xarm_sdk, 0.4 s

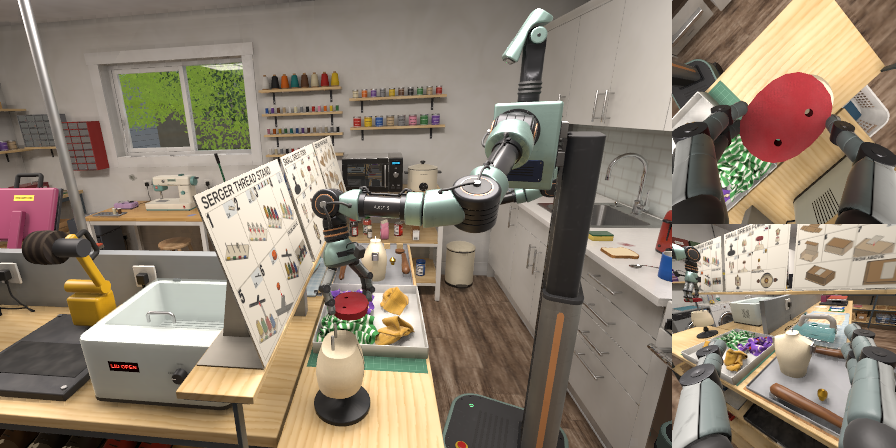R 389 -187 262, 64 77 0, 77 -64 0, 126, tips 0 -75 146, 12 74 147, -12 74 147. L 355 651 267, -27 13 -95, 43 90 1, 87, tips 0 55 146, 12 -46 147, -12 -53 146. Base. Camera 5 1328 692, 47 -83 -29, -88 -48 -4
right.set_servo_cartesian([389.4, -187.0, 262.1, 122.3, -89.9, 108.0])
right.set_gripper_position(850)
right.move_thumb(0.0, -74.9, 145.6)
right.move_index(11.5, 73.7, 146.7)
right.move_middle(-11.5, 73.7, 146.7)
left.set_servo_cartesian([355.3, 650.8, 266.8, 179.5, -17.4, 154.7])
left.set_gripper_position(587)
left.move_thumb(0.0, 54.6, 145.6)
left.move_index(11.5, -46.5, 146.9)
left.move_middle(-11.5, -52.7, 146.5)
base.move(0.0, 0.0, 0.0)

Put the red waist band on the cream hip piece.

right.set_servo_cartesian([390.4, -188.9, 261.3, 239.1, -89.9, -8.9])
right.move_index(11.5, 73.6, 146.8)
right.move_middle(-11.5, 73.6, 146.8)
left.set_servo_cartesian([356.3, 648.9, 267.8, 179.4, -17.5, 154.8])
left.set_gripper_position(486)
left.move_thumb(0.0, 15.3, 140.0)
left.move_index(11.5, -20.5, 143.8)
left.move_middle(-11.5, -17.7, 142.5)
base.move(-4.1, 12.3, 0.0)
